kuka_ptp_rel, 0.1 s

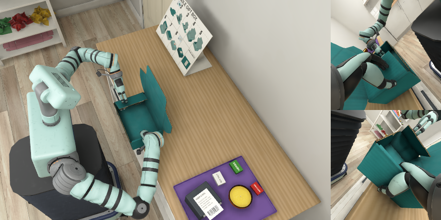R joints 58 44 -45 111 109 -85 -6, 425 -50 854, 0 0 -100, -10 99 0, 3, tips 13 24 104, 17 39 103, 3 39 104. L joints 34 66 -8 133 126 -88 6, 367 177 957, 1 -11 -99, -18 98 -11, 40, tips 13 -13 104, 18 -64 105, 3 -67 105. Torso joints 193. Base. Camera 313 -709 2202, 17 51 -84, 95 -30 1

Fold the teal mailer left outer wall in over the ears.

R: PTP_REL {A1 0.02, A2 0.00, A3 -0.01, A4 0.03, A5 -0.01, A6 -0.01, A7 0.05}
R: GRIP(0.0)
L: PTP_REL {A1 -1.31, A2 -1.44, A3 -1.02, A4 -1.16, A5 -2.48, A6 0.06, A7 -1.86}
L: GRIP(40.5)
L: SET_middle({middle_x 0.0, middle_y 1.4, middle_z 0.1})
